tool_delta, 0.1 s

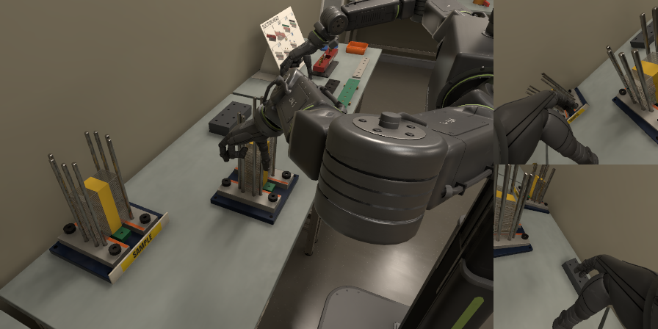R 172 446 1067, 0 100 0, -100 0 2, 77, tips 13 -6 105, 20 84 105, 6 83 105, -9 34 55, -18 33 50. L 2 422 563, 0 100 0, 91 0 -42, 76, tips 12 5 104, 20 -84 106, 5 -83 105, -9 -34 55, -18 -33 50. Base. Camera 691, 0 61 79, 100 -1 0

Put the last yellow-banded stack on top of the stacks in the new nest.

R500500500500500500499t500500500i500499500m500499500r500500500l500500500 L470512531500500499501t500500500i500500500m500500500r500500500l500500500
